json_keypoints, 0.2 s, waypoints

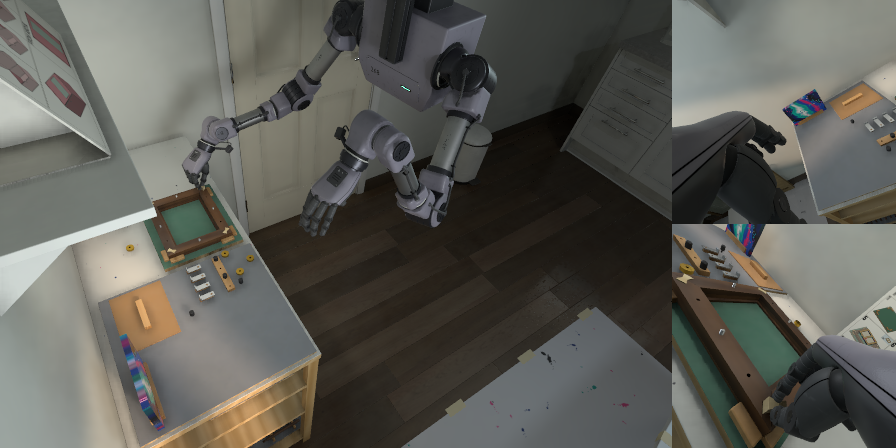R 532 -444 58, 8 0 -100, 97 24 8, 0, tips 14 37 124, 21 53 125, 5 45 63, -12 43 56, -28 40 51. L 520 208 436, 0 0 -100, -100 0 0, 96, tips 15 12 123, 26 -105 124, 5 -106 125, -16 -106 122, -40 -102 103. Base. Camera 1003 693 1142, -50 -46 -73, -73 67 8
{"right": {"points": [521.8, -444.1, 177.5, 522.0, -445.9, 57.1, 541.4, -441.2, 58.8], "thumb": [14.5, 36.7, 123.8], "index": [20.9, 52.9, 125.2], "middle": [5.0, 45.3, 62.9], "ring": [-11.7, 42.6, 56.2], "little": [-27.8, 40.4, 50.8]}, "left": {"points": [519.8, 208.5, 556.2, 461.8, 208.4, 436.2, 577.8, 208.4, 436.2], "thumb": [15.0, 12.0, 123.1], "index": [25.9, -105.4, 124.4], "middle": [5.0, -106.2, 125.3], "ring": [-16.1, -106.3, 121.7], "little": [-39.7, -102.0, 103.2]}, "base": [0.0, 0.0, 0.000]}

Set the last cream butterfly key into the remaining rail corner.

{"right": {"points": [520.4, -444.1, 175.5, 520.6, -445.8, 55.1, 540.0, -441.1, 56.8], "thumb": [17.8, 48.3, 120.0], "index": [20.0, 42.7, 120.7], "middle": [5.0, 45.4, 62.9], "ring": [-11.6, 42.6, 56.1], "little": [-27.6, 40.5, 50.8]}, "left": {"points": [519.8, 208.7, 556.2, 461.8, 208.7, 436.2, 577.8, 208.7, 436.2]}, "base": [0.3, 0.2, 0.001]}
